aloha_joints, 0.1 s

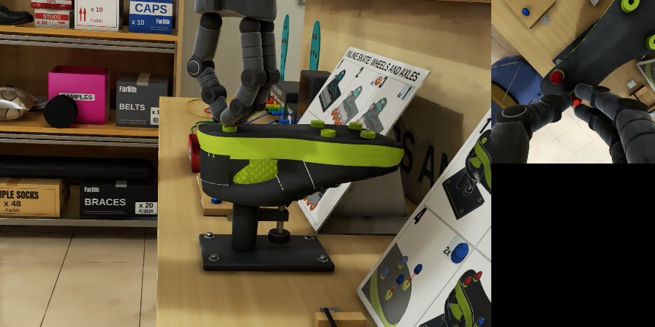R joints 164 28 -134 119 -59 54 -145, 565 -159 216, 0 0 -100, 72 -70 0, 3, tips 0 -13 178, 15 11 179, -15 12 179. Torso joints 327. Base. Camera 473 -968 359, 14 96 -26, 99 -13 7
[2.870, 0.484, -2.344, 2.085, -1.032, 0.938, -2.533, 0.02, 0.000, -0.013, 0.178, 0.015, 0.011, 0.179, -0.015, 0.012, 0.179, 0.327, 0.000, 0.000, 0.000]

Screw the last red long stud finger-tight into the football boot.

[2.856, 0.495, -2.324, 2.084, -1.057, 0.933, -2.496, 0.00, 0.000, -0.008, 0.175, 0.015, 0.008, 0.177, -0.015, 0.008, 0.177, 0.327, 0.000, 0.000, 0.000]
